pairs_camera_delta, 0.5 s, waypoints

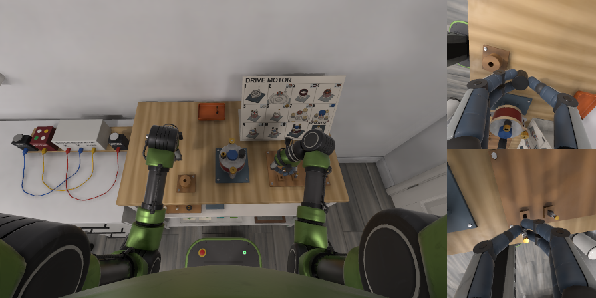R 235 86 860, 7 46 88, 100 1 -8, 1, tips 0 -8 145, 12 8 146, -12 11 147. L -185 14 846, 0 46 89, -18 -87 46, 16, tips 0 17 144, 12 -15 146, -12 -16 146. Base. Head 0 62. Camera 1756, 0 -47 -88

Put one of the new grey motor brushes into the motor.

R: position x=-65 y=-50 z=-51 rotation rx=+0.4 ry=+1.6 rz=+2.4 grip=-1 thumb thumb_x=+0 thumb_y=+2 thumb_z=-1 index index_x=+0 index_y=-1 index_z=+0 middle middle_x=+0 middle_y=-4 middle_z=-1 | L: position x=+0 y=+0 z=+0 grip=-15 thumb thumb_x=+0 thumb_y=-26 thumb_z=-12 index index_x=+0 index_y=+25 index_z=-13 middle middle_x=+0 middle_y=+25 middle_z=-13 | base forward=+0 left=+0 turn_left=+0.0
